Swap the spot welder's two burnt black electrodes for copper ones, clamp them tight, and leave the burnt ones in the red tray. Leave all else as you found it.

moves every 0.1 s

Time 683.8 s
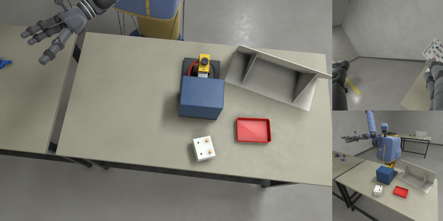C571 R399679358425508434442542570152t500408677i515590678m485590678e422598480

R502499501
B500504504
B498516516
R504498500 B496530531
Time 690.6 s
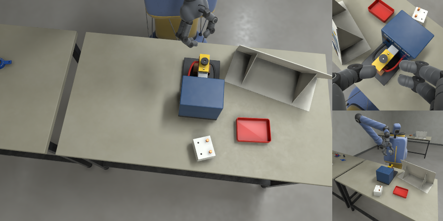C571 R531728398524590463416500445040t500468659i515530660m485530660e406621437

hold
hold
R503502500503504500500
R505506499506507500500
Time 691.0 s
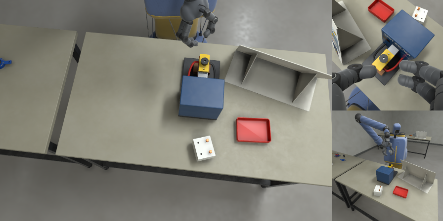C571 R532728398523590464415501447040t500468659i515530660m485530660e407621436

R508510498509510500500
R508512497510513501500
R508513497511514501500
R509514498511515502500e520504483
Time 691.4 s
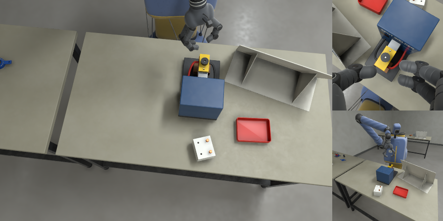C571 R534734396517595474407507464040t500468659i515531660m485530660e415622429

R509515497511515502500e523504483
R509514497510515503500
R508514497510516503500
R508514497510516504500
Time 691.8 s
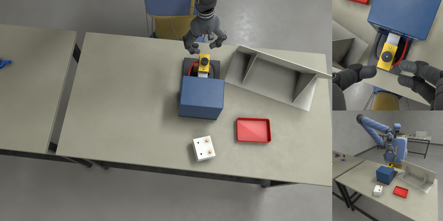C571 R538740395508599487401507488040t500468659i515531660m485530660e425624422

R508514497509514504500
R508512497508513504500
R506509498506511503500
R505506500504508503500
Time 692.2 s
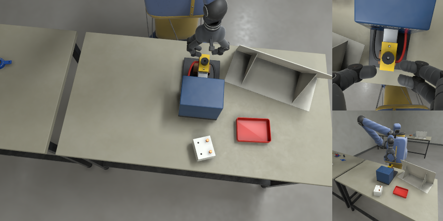C571 R540746394501600498400502508040t500468659i515531660m485530660e434628415

R503503501
hold
R501499501500500500500
hold
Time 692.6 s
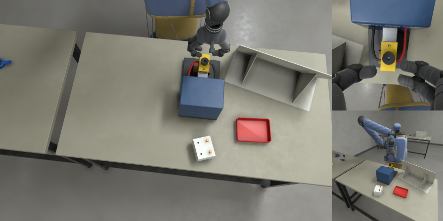C571 R541747394500600500401500511040t500468659i515531660m485530660e436628414

R501500501500502500500
R501503500500512500500
R500506499500525500500e498508492
R500509498500538500500e497511489
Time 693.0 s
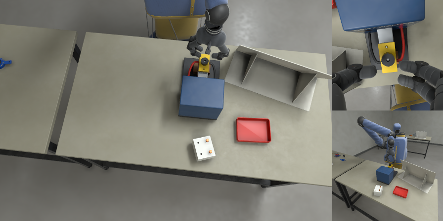C571 R540749393500600500407500537040t500468659i515531660m485530660e435630412

R500510498500546500500e497515485
R500512498500548500500e497517484
R500512498500549500500e497517485
R501511499500549500500e497517485
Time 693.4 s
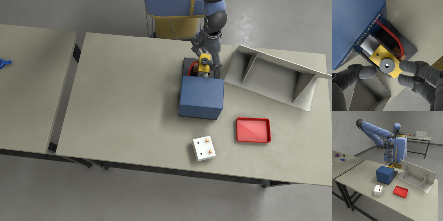C571 R540754392500600501455500589040t500468659i515531660m485531660e435636406

R501510499499549500500e498517485
R500510500499548500500e498516486
R501509500500546500500e498516487
R501507501500540500500e498513490
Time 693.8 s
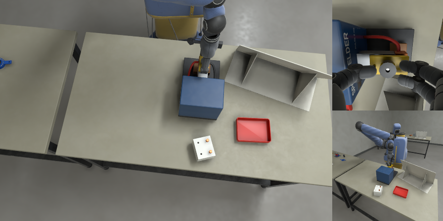C571 R540759391500600500523500597040t500468659i515531660m485531660e434643400

R501506501500531500500t500502500i500499500e498510493
R501503501500519500500t500507500i500495500m500495500
Rt500506500
Ri500495500
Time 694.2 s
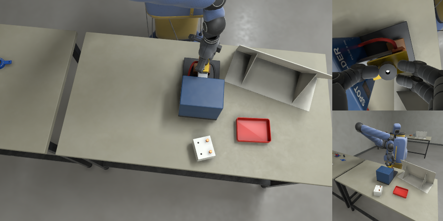C571 R540760391500600500545500589031t500473659i515526660m485527660e434646399

Rt500497500i500495500m500495500
Ri500495500m500495500
R501499501i500495500
Ri500495500m500495500
Ri500501500m500495500
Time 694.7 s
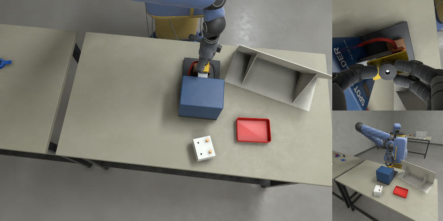C571 R540760391500600500545500589028t500470659i515521660m485521660e434645399

Rt500502500i500499500m500501500
Rt500505499i500498499m500500499
Rt500507498i500495498m500497498
Rt500508496i500493497m500494497
Rt500507497
Rt500508497i500491497m500493498
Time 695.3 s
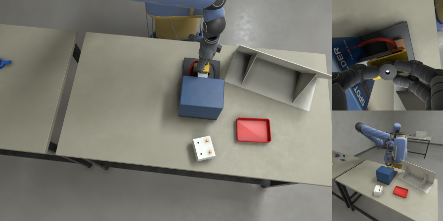C571 R540760391500600500545500589024t500474658i515521660m485521659e434646398

Rt500506498i500492497m500494498
Rt500505499i500493498m500495499
Rt500506498i500493497m500495498
Rt500507497i500492497m500494498
hold
R501499501499488500500t500505498i500493497m500495498
R501499501499468500500t500506497m500494498
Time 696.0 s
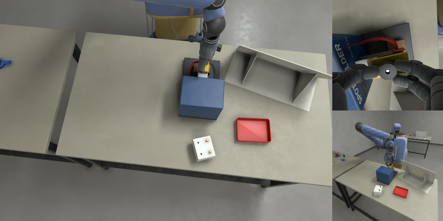C571 R540760391500600500533500595024t500474659i515521661m485520660e434645399

R501499501500456500500t500507496i500491496m500493497e501493505
R501499500500452501500
R502499500499451501500t500507497
R502499500499451500500e502491507
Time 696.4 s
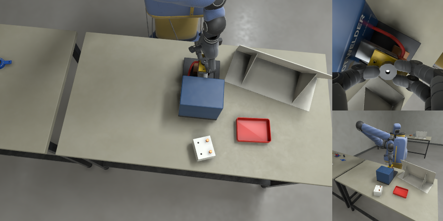C571 R540760391500600500463500593024t500474658i515521661m485520660e435642401

R502499500500451500500
R502499501500451500500e502491508
R502499501499451500500
R502499501499452500500
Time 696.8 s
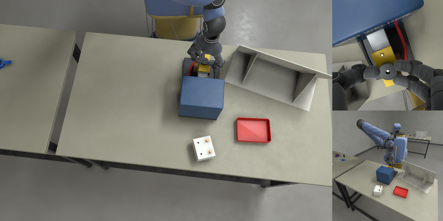C571 R540760391500600500410500544024t500475658i515521661m485521660e437637405

R502499501500451500500e503491507
R502499501500451500500
R503499501499451500500e503490509
R503499501500451500500
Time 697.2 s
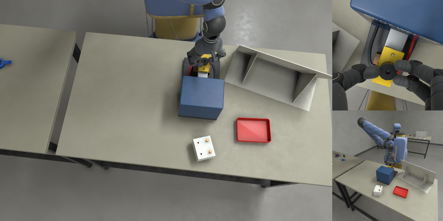C571 R540760391500600500404500473024t500475658i515521661m485521660e438633409

R503499501500451500500
R503499501500452500500e502491508
R502499502500452500500
R502499502500451500500e503490509
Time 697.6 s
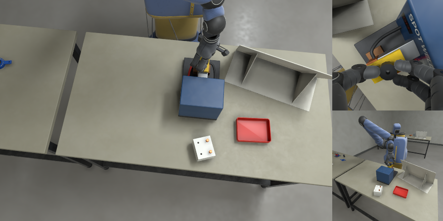C571 R540760391500600500445500416024t500475658i515521661m485521660e440629412

R502499502500451500500
R502499502500451500500
R502499502500453500500t500505498i500493497m500494498e505492509
R502499502500471500500t500502499i500497499m500498499
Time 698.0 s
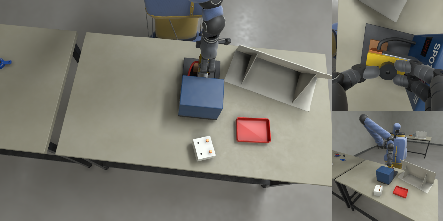C571 R540760391500600500510500401024t500475658i515521661m485521660e442624417

R502499502500493500500t500499500i500501500m500501500
R503499502501518500500t500498500i500502500m500502500
R503499502501538500500t500497500i500504500m500503500
R502500501500548500500t500496500i500504500m500504500e495511489
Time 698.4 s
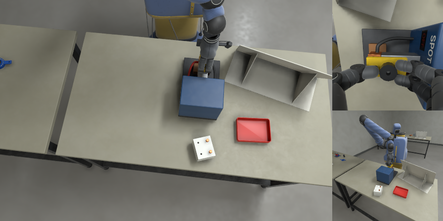C571 R540760392500600500476500403030t500472658i515524661m485524661e441626415

R501500501500549500500t500497500
R501499502500548500500t500499500i500503500m500503500
R502499501500548500500t500501500e496510490
R501500501500549500500
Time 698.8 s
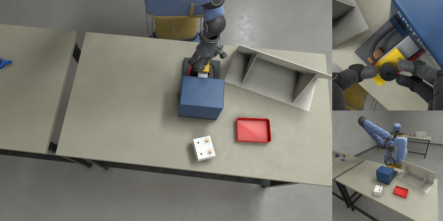C571 R540760391500600500417500444034t500471658i515527661m485527661e439630411

R502499501500548500500i500501499
R501499501500548500500i500500499e496511490
R501499500500548500500
R501500501500548500500e496510491
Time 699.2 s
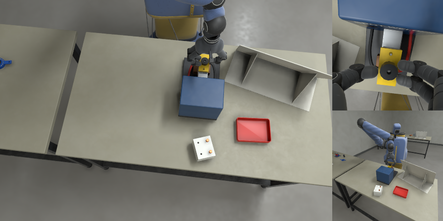C571 R540760391500600500401500513034t500471658i515527660m485527661e438635407

R501500500500548500500
R501499501500548500500
R500499501500548500500e496510492
R501499501500548500500
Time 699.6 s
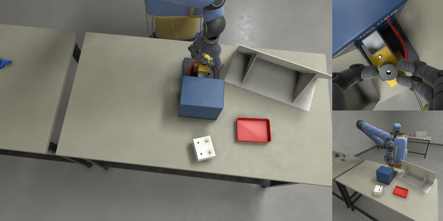C571 R540760391500600500434500575034t500471658i515527660m485528661e436639403

R501499501500548500500
R500500501500549500500e497510492
R500499500500549500500
R501499501500548500500
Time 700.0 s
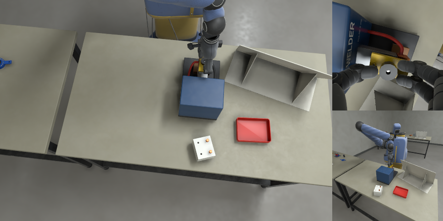C571 R540760391500600500501500600034t500471658i515527660m485528661e435643400

R501499501500548500500e497511493
R500499501500548500500
R500499502500548500500e497509494
R501499502500548500500
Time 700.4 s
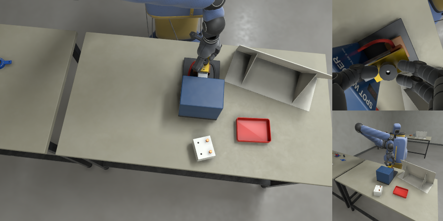C571 R540760391500600500567500574034t500471658i515527660m485528661e434647398

R501500502500548500500e498510493
R501500501500548500500
R501499501500548500500e497509494
R501499502500548500500
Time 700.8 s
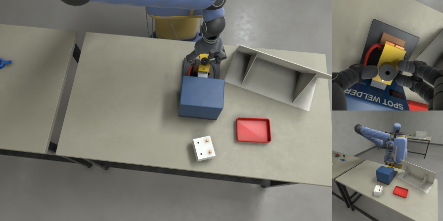C571 R540760391500600500599500511034t500471658i515527660m485528661e433651395

R501499502500549500500e497510493
R501499501500548499500
R501499501500548499500t500504500i500496500m500495499e497510494
R501500502500548500500t500505500i500495500m500494499
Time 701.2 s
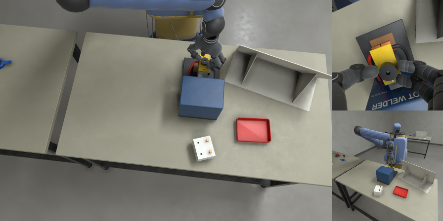C571 R540760391500600500581500442030t500473658i515526660m485526660e432655392

R502499502500547500500i500495500e500507495
R502499501500534500500t500498500i500495500m500495500
R501499501500515500500i500495500m500500501
Ri500499500m500501500
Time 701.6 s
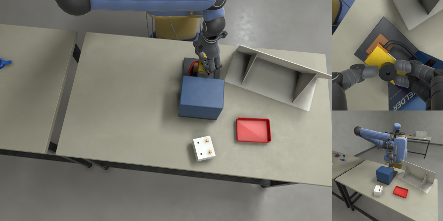C571 R540760391500600500552500415027t500472659i515521660m485522661e433656391

Rt500503499i500499499m500498499
R501499502500499500500t500507498i500497498m500495498
R501499501500485500500t500505498i500498498m500496498
R500499501500466500500i500497499e499497503
R500499501500455501500t500504498m500496498
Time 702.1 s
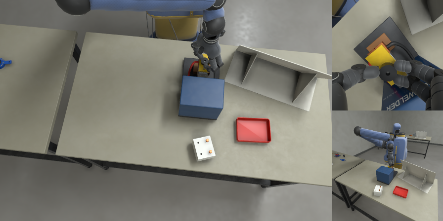C571 R540761391500600500571500430025t500474658i515521659m485522660e432656392

R501499501500452501500t500505498i500496498e500492505
R501499500500451500500t500505498i500495498m500495498
R501498500500451500500t500506498i500495498m500494498
R501498500499452500500e500492506
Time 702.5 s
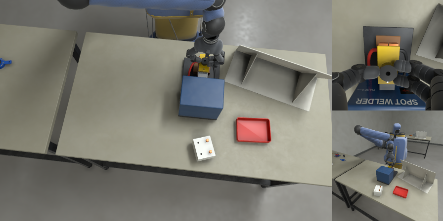C571 R540761391500600501600500495024t500475658i515520660m485521660e433653394

R502498500499452500500t500508497i500493497m500493497
R501498500500451501500
R502498500500451501500e501492505
R502498500500452500500
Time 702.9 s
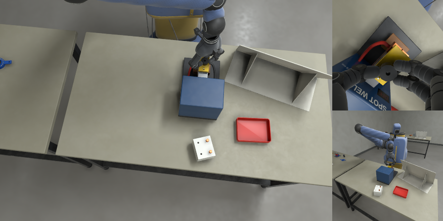C571 R540761391500600500578500563023t500475658i515520660m485521660e434648396

R502498500500452500500e500491507
R502498500500452500500
R503498501499452500500
R503498501499451500500e502490507
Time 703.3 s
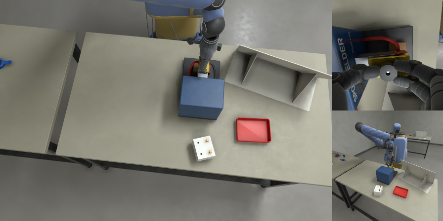C571 R540761391500600500517500599023t500475658i515520660m485521660e434645399

R503498501500451501500
R503498501500452501500
R503498501500452500500e502491507
R503498502499451500500
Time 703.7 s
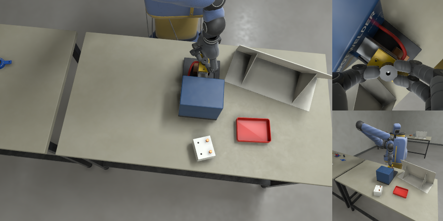C571 R540760391500600500447500585023t500475658i515520660m485521660e435640402

R503498502499451500500
R502498502500452501500e503491507
R502498502500452501500
R503498502500452500500e503490509
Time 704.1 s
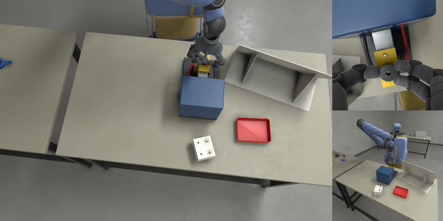C571 R540760391500600500404500528023t500476658i515520660m485521660e437636406

R502498502500451500500
R502498503499451500500
R502499502499452500500e503491508
R501498502500452501500
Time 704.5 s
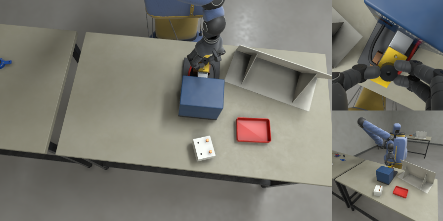C571 R540760391500600500410500457023t500476658i515520660m485522660e439632410

R501498502500451501500
R501498502500452500500e503491509
R501498502500452500500
R501498502499452500500
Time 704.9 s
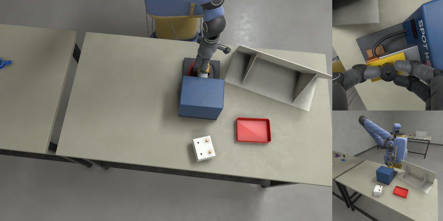C571 R540760392500600500461500408023t500476658i515521660m485522660e441627414

R501498501499451500500e504491510
R501498501500462501500t500503499i500496499m500496499
R501498501500482501500t500501500i500500501m500500501
R501499501500507500500t500498500i500502500m500501500
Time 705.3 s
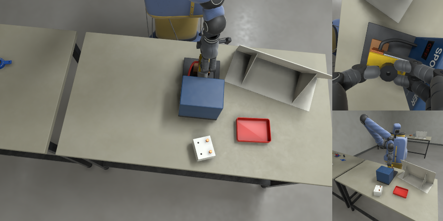C571 R540760392500600500512500401024t500475658i515521660m485522660e443624417

R501499501500531499500t500497499i500503499m500503499
R501499501500544500500t500496499i500504499m500504499e494510490
R501500501500548500500
R502499501500549500500t500499500i500503500e496510490
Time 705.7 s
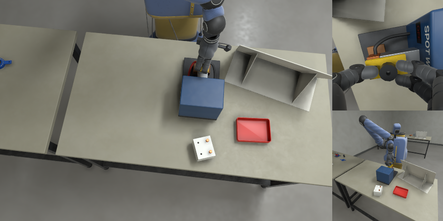C571 R540760392500600500457500410032t500471658i515525660m485526660e440628413

R502499501500548500500i500503500
R501499501500548500500t500500501i500502500
R501500501500548500500e495511489
R501500500500548500500
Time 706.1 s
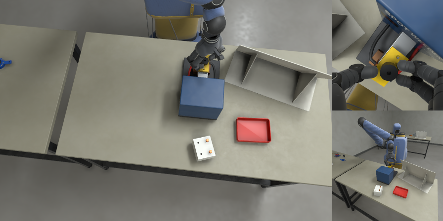C571 R540760391500600500408500461034t500471658i515527660m485527660e438632409

R502499501500548500500
R501499501500549500500e496511492
R500499500500549500500
R501499501500548500500
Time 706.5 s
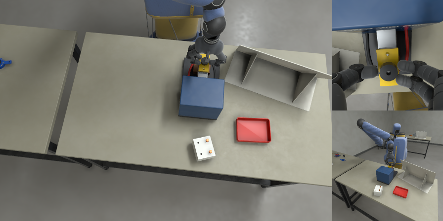C571 R540760391500600500406500533034t500471659i515527660m485527660e437637406

R501499501500548500500e497510491
R501500501500548500500
R501499501500548500500e497509492
R500500501500548500500
